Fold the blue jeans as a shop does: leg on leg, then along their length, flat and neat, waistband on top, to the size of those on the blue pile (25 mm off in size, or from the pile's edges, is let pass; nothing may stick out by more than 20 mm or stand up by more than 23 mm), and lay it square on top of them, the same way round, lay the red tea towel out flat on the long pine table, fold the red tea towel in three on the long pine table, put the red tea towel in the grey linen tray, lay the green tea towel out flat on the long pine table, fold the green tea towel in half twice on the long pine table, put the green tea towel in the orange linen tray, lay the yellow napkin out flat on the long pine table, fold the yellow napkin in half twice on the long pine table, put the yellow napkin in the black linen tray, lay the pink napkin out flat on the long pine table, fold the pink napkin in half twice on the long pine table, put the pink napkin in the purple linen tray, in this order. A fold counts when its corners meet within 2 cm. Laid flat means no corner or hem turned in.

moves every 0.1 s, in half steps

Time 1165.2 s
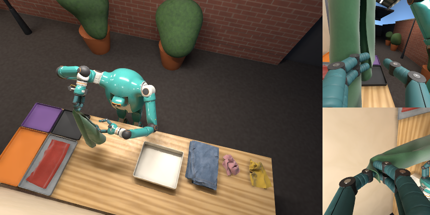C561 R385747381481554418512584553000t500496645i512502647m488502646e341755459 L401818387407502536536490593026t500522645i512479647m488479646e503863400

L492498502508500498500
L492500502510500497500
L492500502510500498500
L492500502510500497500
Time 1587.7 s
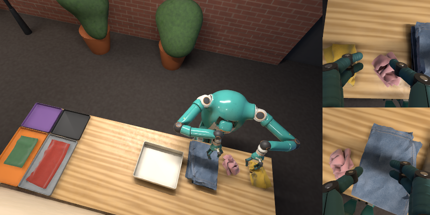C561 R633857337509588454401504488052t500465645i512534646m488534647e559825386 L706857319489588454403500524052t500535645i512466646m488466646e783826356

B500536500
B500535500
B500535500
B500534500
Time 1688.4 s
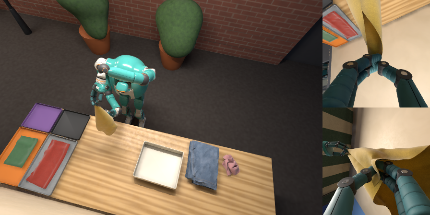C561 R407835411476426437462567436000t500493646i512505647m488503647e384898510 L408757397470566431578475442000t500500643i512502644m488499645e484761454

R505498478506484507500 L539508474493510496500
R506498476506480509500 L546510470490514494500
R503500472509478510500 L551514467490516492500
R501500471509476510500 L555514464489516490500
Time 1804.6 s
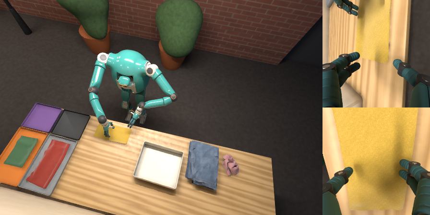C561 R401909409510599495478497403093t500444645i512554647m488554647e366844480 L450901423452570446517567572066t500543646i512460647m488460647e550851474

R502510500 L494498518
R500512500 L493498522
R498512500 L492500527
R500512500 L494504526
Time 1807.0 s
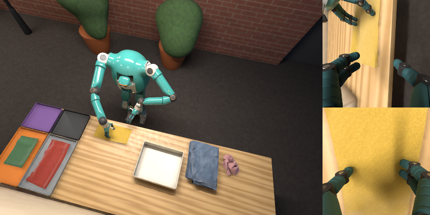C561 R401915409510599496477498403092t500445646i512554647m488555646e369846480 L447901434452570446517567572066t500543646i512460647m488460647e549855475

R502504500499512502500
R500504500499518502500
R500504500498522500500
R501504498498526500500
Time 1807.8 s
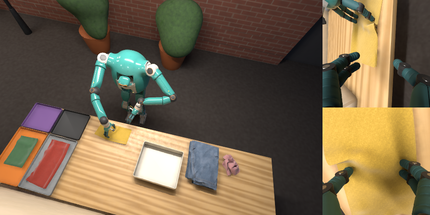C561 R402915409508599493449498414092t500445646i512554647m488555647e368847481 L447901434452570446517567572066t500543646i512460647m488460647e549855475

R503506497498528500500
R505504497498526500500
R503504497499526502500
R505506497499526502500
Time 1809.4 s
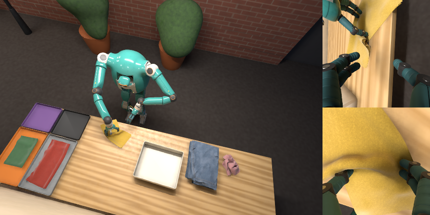C561 R406915407501599490403498474092t500445645i512554647m488555647e374847480 L447901434452570446517567572066t500543646i512460647m488460647e549855475

R503504497499526502500
R504504499499528502500
R504504499499528502500
R506504499500526502500
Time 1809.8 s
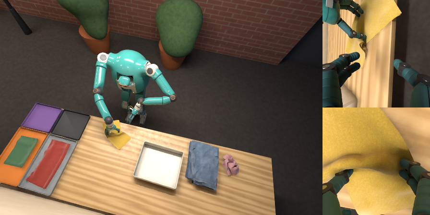C561 R407915406499599489400498493092t500444646i512554647m488554647e376847479 L447901434452570446517567572066t500543646i512460647m488460647e549855475

R506504499500526502500
R504506499500526502500
R504504499499524502500
R504504499499520502500t500500499
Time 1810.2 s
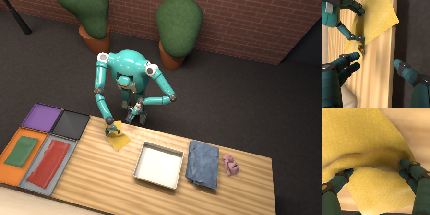C561 R408915406497599490401498511092t500445646i512554647m488554647e378846479 L447901434452570446517567572066t500543646i512460647m488460647e549855475

R502504500500516502500
R500504498500510502500
R500504498500506502500
hold
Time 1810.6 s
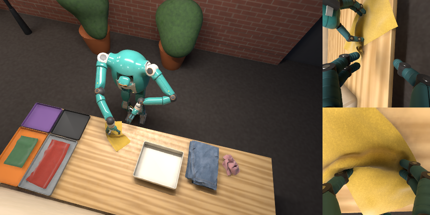C561 R408915406496599490402498519092t500445645i512554647m488555646e380846479 L447901434452570446517567572066t500543646i512460647m488460647e549855475

Rt500500501
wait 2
R498506500500502502500
R499506502500504502500
R499506504500508502500
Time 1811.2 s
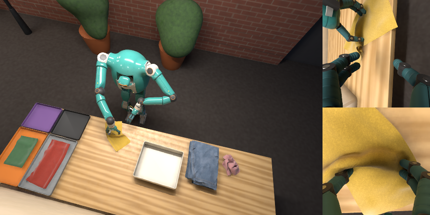C561 R408915406496599490402498520092t500445646i512554647m488555647e380846479 L447901434452570446517567572066t500543646i512460647m488460647e549855475

R499504504500510502500
R499506504500512502500
R501506506500516500500
R502506508500516500500
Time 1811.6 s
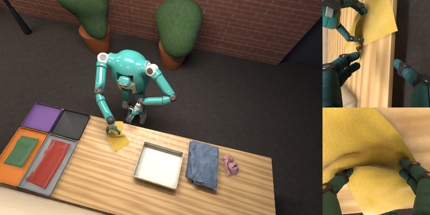C561 R409915407496599490404499529093t500445646i512554647m488555646e379847479 L447901434452570446517567572066t500543646i512460647m488460647e549855475

R500506508500516502500
R502506508500516502500
R501506506500516500500m500499500
R501506506500516500500t500501500
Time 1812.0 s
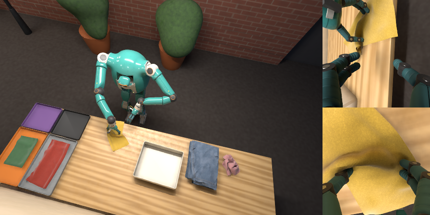C561 R409915409494599490408499539093t500444646i512554647m488555646e378847480 L447901434452570446517567572066t500543646i512460647m488460647e549855475

R501504506500516502500m500498501
R502504508500518502500
R502506508500516500500
R501506506500514500500
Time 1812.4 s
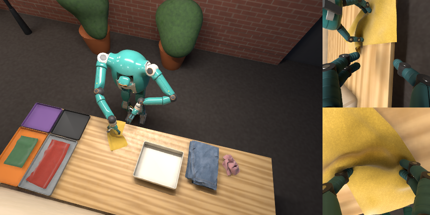C561 R410915410493599491413498550093t500444646i512554647m488554647e377848480 L447901434452570446517567572066t500543646i512460647m488460647e549855475

R503506503502512500500
R503506503502510500500
R500504502500508500500m500498500
hold
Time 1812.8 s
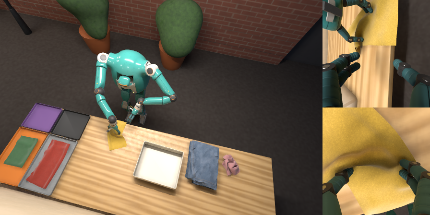C561 R410915411492599492417498556092t500445645i512554647m488554647e378848480 L447901434452570446517567572066t500543646i512460647m488460647e549855475

hold
hold
R500504502
R501506504500502500500
R501506506500504500500
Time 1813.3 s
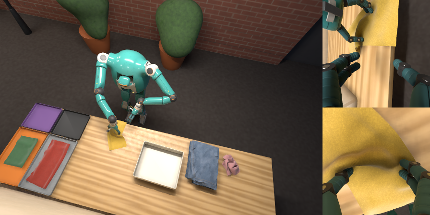C561 R410915411492599492418498557092t500445645i512554647m488554647e378848480 L447900434452570446517567572066t500543646i512460647m488460647e549855475

R501504506500504500500
R501504506
hold
hold
hold
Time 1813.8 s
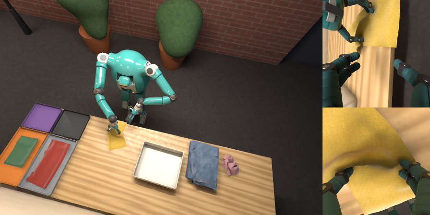C561 R411915412492599492418498558092t500445645i512554647m488554647e377848480 L447901434452570446517567572066t500543646i512460647m488460647e549855475

R498490500m500500501 L498500500
R500474502m500500501 L497500503
R500460500498498500500m500501500 L493500506
R499458502499492502500 L491502506500502500500
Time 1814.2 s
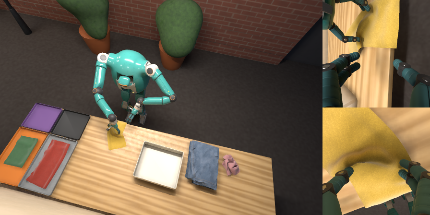C561 R411909412492599491418498557092t500445646i512554647m488554647e375847480 L446901435452570446517567572066t500543646i512460647m488460647e549856475

R497466505495482505500 L491504504500504500500
R497476505492474508500 L493502504
R497490505495482505500 L495502503
hold
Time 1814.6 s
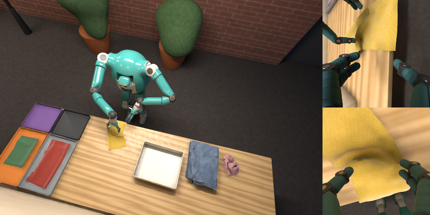C561 R410905413489598486411497545092t500445646i512554647m488554647e370845480 L445901435452570447518567572066t500543646i512460647m488460647e548857475

hold
hold
R499492504495486505500t500504500i500497500m500497500 L498500500500504500500
R494484510492472508500t500512500i500489500m500489500 L494502501
R489484515490468509500i500489500m500489500 L494502501500504500500
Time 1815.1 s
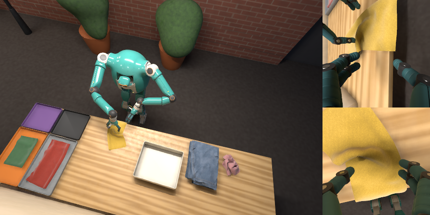C561 R410903414488597481407495536084t500449646i512551647m488551647e367844480 L444901435451570448520567571066t500543646i512460647m488460647e547856474

R488488517490468509500t500508500i500490500m500490500 L495502503502504501500
R490488519490466511500t500504500i500495500m500495500 L494500501500504502500
R490488519490466511500t500496500i500498500m500498500 L494500501500504500500
R491492521492468508500t500506499i500491499m500491499 L494502501500504500500
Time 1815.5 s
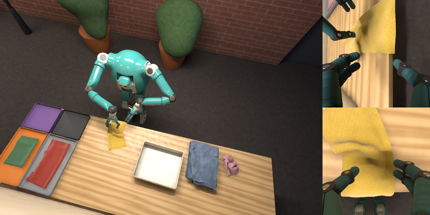C561 R407900417487595470401490512068t500456646i512542647m488542647e357843482 L443901436449570450521567571066t500543646i512460647m488460647e547856474

R489492521490468509500t500501500i500499500m500499500 L494502501500504500500
R489496521490468509500t500508499i500495499m500494499e461502518 L495502503500504500500
R487496524490468511500t500499500i500504500m500503500e463504519 L497502503500506500500
R489498523490468511500i500503500m500503500e463498517 L496504501
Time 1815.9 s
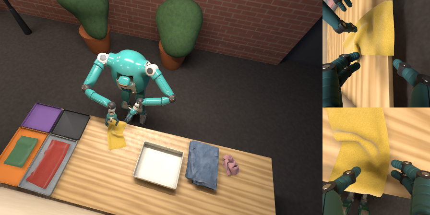C561 R405899422489591460402483489059t500461645i512537646m488537646e349843486 L442901436447569452524567570066t500543646i512460647m488460647e547856474

R491498521490468509500e465494517 L496502499500504500500
R492498518492468508500 L492502502500504502500
R494498516492468510500 L494500501500504502500
R495502515490468511500 L494504501502504500500
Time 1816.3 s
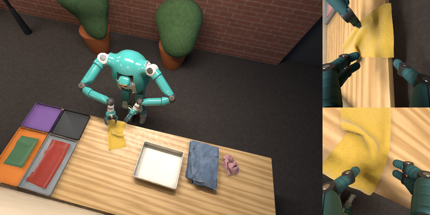C561 R403898426493587451409475467065t500458645i512540646m488541646e341842489 L441902437445569453525567570066t500543646i512460647m488460647e547856473

R497502515490466509500 L494502501500504500500
R495502515490466509500 L492502502500504500500
R495502515490468509500 L494504501
R497502515490468509500 L494502501500502500500
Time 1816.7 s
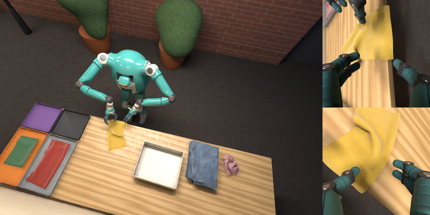C561 R402898429500583444422465449065t500458645i512540646m488541646e335840493 L439902437444569455527567569066t500543646i512460647m488460647e546855473

R500502516490468509500 L496502501500504500500
R498502517490468511500 L496502501500504500500
R495502515490468511500 L494502501500504500500
R497502515490468509500 L492502502
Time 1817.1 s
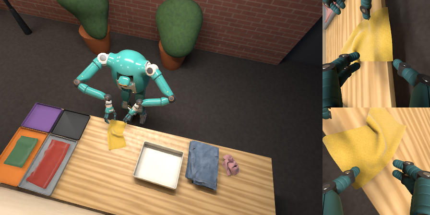C561 R402898432509578438439455435065t500458645i512541646m488541646e330839497 L438903437443569456529567568066t500543646i512460647m488460647e545855472

R497502515490468509500 L492504502500504502500
R498504517490466509500 L493504504
R500504516490466509500 L495504503500504500500
R500504516490468511500 L493506504
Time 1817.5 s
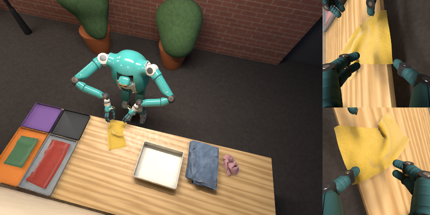C561 R402899436519574436460446426065t500458645i512541646m488541646e324837502 L437904438441569458531567568066t500543646i512460647m488460647e545856472

R499502515490468509500 L490506502500504500500
R500502516490468509500 L490506502
R500504518490468509500 L492504502500504500500
R500506518490466511500 L491504504
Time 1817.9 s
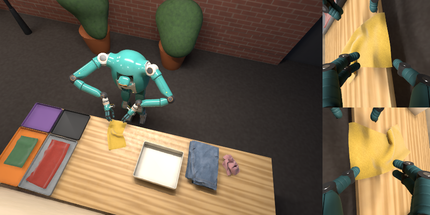C561 R402900440530571436483438424065t500458645i512541646m488541646e320834506 L435905438440569460532567567066t500543646i512460647m488460647e543856471

R503508520492468508500 L489506505500504500500
R503518520493478506500 L489510505
R502530518497488503500 L488512503
R503534514 L490512500
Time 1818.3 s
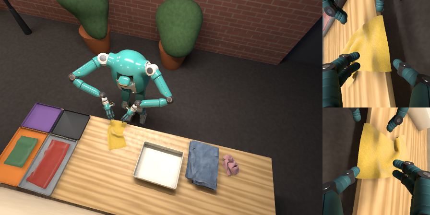C561 R403904444537569438499434425065t500458645i512541646m488541646e318835509 L432907439439569461534567566066t500543646i512460647m488460647e541858471

R502530508e499540513 L492510500
R501518504e499532513
hold
L500498500
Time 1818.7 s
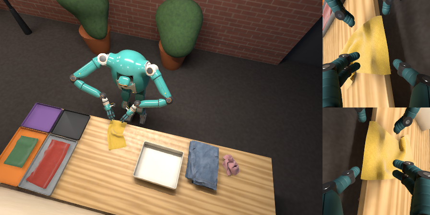C561 R403907445537569438499433425065t500458645i512541646m488541646e318840511 L431908439439569461534567566066t500543646i512460647m488460647e540859471

hold
hold
hold
R500504502 L500504500
R500510502 L500508498
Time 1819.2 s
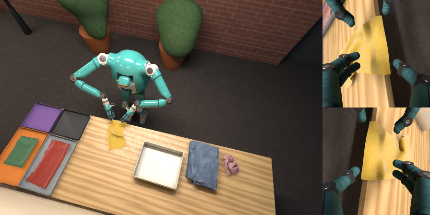C561 R403908445537569438499434425065t500458645i512541646m488541646e318841511 L431908439439569461534567566066t500543646i512460647m488460647e540860471

R502516500 L501516498
R503518497e505524503 L501520498
R501524496e506532507 L501524498
R501528496e504532509 L501524498
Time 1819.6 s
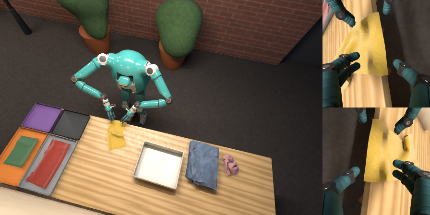C561 R404912445537569438499434425065t500458645i512541646m488541646e319846511 L431912439439569461534567566066t500543646i512460647m488460647e540862472

R500526492e507532511 L501526494
R499524488e507534511 L497526488
R496520484e507524504 L496520482
R495516481 L495514479
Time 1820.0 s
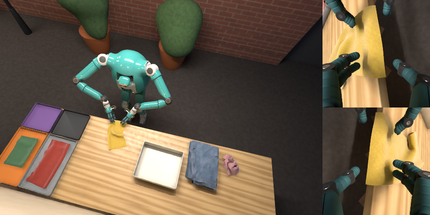C561 R403918442537569438499434425065t500458645i512541646m488541646e320852513 L431918436439569461534567566066t500543646i512460647m488460647e539864472

R493506473 L494506475
R493502471 L494502475
R495496481 L496494482
R499490494 L499490494
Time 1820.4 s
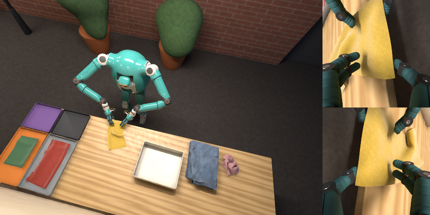C561 R402918437537569438499434425065t500458645i512541646m488541646e322851511 L430918431439569461534567566066t500543646i512460647m488460647e537863470

R498482499 L500484502
R498476500 L500478502
R500478500 L500480502
R500484500 L500486500
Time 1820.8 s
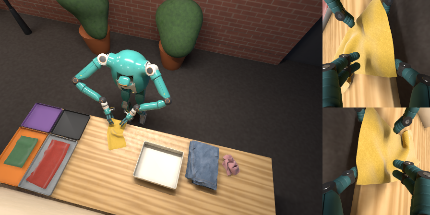C561 R402914437537569438499434425065t500458645i512541646m488541646e321848510 L430914432439569461534567566066t500543646i512460647m488460647e537861469

R500492500
L500498500
hold
hold
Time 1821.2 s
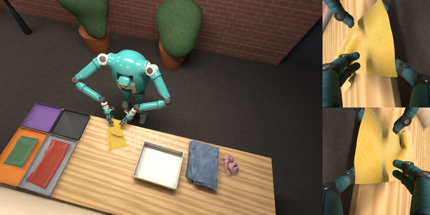C561 R402913437537569438499434425065t500458645i512541646m488541646e320847510 L430913432439569461534567566066t500543646i512460647m488460647e537860469

R501502506t500504500i500496500m500496500 L503502503t500496500i500504500m500504500
R502504510t500512500i500488500m500488500 L506504507t500488500i500512500m500512500
R501504512t500512500i500488500m500488500 L506504509t500488500m500512500
R499502513t500512500i500488500m500488500 L506500509t500488500i500512500m500512500
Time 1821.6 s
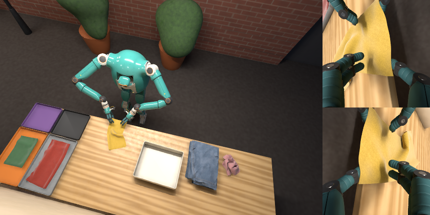C561 R402913439537569438499434425045t500468645i512531647m488531647e320848511 L431914433439569461534567566046t500532646i512469647m488470647e538861470

R498500511t500502500i500498500m500498500 L504500509t500497499i500503499m500502499
R502500508t500511497i500492498m500492498 L502502508t500489497i500509498m500509498
R501496504t500505500i500495500m500495500 L500498502t500495500i500505500m500505500
R500492498t500509498i500493499m500493499 L499492496t500491498i500507499m500507499
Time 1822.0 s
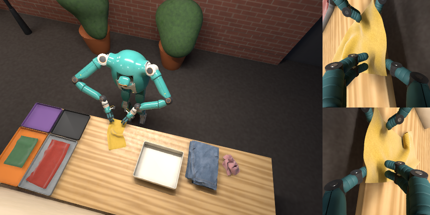C561 R402913440537569438499434425029t500477644i512523646m488524646e319848512 L431913434439569461534567566030t500524644i512477646m488477646e539861471

R498492490t500500501i500499501m500499501 L496490491t500500501i500501501m500500501
R497498488t500505499i500496499m500496499 L496494491t500495499i500505499m500504499
Rt500512496i500490497m500490497 L496498493t500488496i500510497m500510497
R500500498t500498501i500501500m500500501 Lt500502501i500499500m500499500
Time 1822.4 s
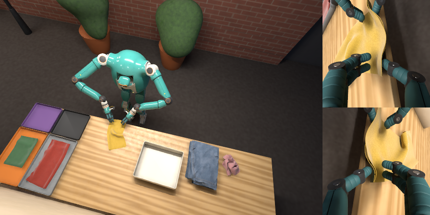C561 R402912439537569438499434425015t500485642i512517644m488517645e320847511 L430912433439569461534567566015t500515642i512484645m488483644e538860469

L500500500
Rt500491503i500506502m500506502 Lm500494502
hold
Lm500499501
Lt500502501
hold
Rt500505500i500496500m500495500 Lt500497501i500504501m500505500
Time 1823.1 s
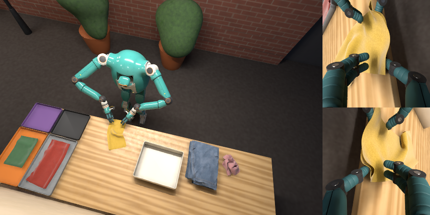C561 R402912439537569438499434425029t500477645i512522646m488523647e320847511 L431912433439569461534567566028t500522645i512478646m488477647e538860469

R499500502 L500502502t500496500
R499500504i500496500m500495500 L501502504t500495500i500504500m500505500
Rt500505500i500496500m500495500 L501502504t500495500i500506500m500505500
R499502502t500505500i500496500m500495500 L500502502t500495500i500506500m500505500
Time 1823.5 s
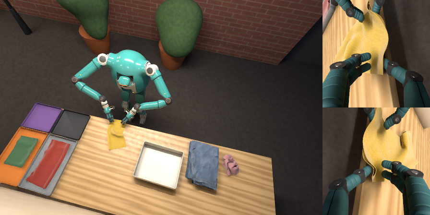C561 R402912439537569438499434425019t500482645i512518646m488517647e319847512 L431913433439569461534567566018t500517645i512483647m488483647e539860470

R499504504i500496500m500495500 L502502501t500495500i500505500m500505500
R499504504t500505500i500496500m500495500 L503502503t500495500i500506500m500505500
Rt500505500i500496500m500495500 L501502504t500495500i500506500m500505500
R500502502i500496500m500495500 L501504504t500495500i500506500m500505500
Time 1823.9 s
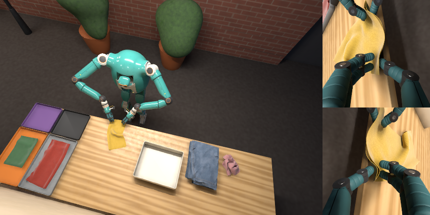C561 R402913440537569438499434425007t500488645i512513646m488511647e319848512 L431913434439569461534567566005t500511645i512489647m488489647e539860470

R500504502t500505500i500495500m500494500 L501504504t500495500i500506500m500505500
R501504504t500505500i500495500m500494500 L503504503t500495500i500506500m500505500
R501502504t500505500i500495500m500494500 L502504501t500495500i500506500m500506500
R501502504t500505500i500495500m500494499 L500504502t500498499i500507499m500507499
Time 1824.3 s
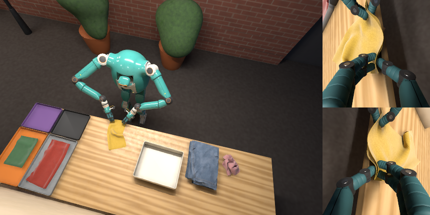C561 R402913441537569438499434425000t500491646i512509647m488507648e319848513 L431914435439569461534567566000t500509647i512493648m488491648e539861471

R501504504t500502500i500494500m500493499 L501504504m500508498
Ri500494499m500496498 L501504504t500488495i500510495m500509496
R500502502t500502498i500492499 L503504503t500479490i500516492m500515492
R500502502t500512495i500492497m500490496 Lt500471484i500523487m500522488
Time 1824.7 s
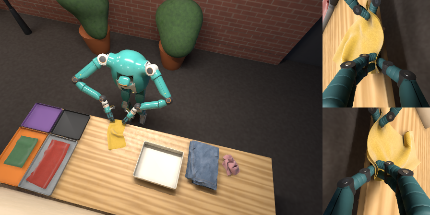C561 R402914441537569438499434425000t500490647i512506648m488507648e319849513 L432914435439569461534567566000t500509647i512494648m488492648e540861471

Rt500521489i500486492m500482491 Lt500470482i500524486m500524487
Rt500530483i500480488m500475487
Rt500530482
Rm500474486 Li500524487
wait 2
